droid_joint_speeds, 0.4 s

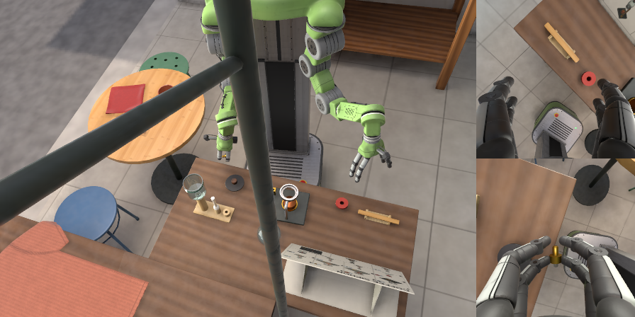R joints -9 -42 59 97 104 151 -69, 352 -208 820, 4 -21 -98, -98 -18 0, 12, tips 19 -14 147, 18 13 147, -18 15 147, -18 -16 147. L joints 36 -21 57 94 125 148 -147, 416 413 901, 29 11 -95, 57 -82 8, 126, tips 18 74 147, 18 -74 147, -18 -74 147, -18 74 147. Torso joints 659. Base. Camera 1274 223 2273, -52 -21 -83, -18 98 -13

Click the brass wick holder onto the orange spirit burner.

[0.00, 0.00, 0.00, 0.00, 0.00, 0.00, 0.00, 0.90, 0.000, 0.000, 0.000, 0.000, 0.000, 0.000, 0.000, 0.000, 0.000, 0.000, 0.000, 0.000, 0.00, 0.00, 0.00, 0.00, 0.00, 0.00, 0.00, 0.00, 0.000, 0.000, 0.000, 0.000, 0.000, 0.000, 0.000, 0.000, 0.000, 0.000, 0.000, 0.000, 0.000, 0.007, -0.006, 0.002]
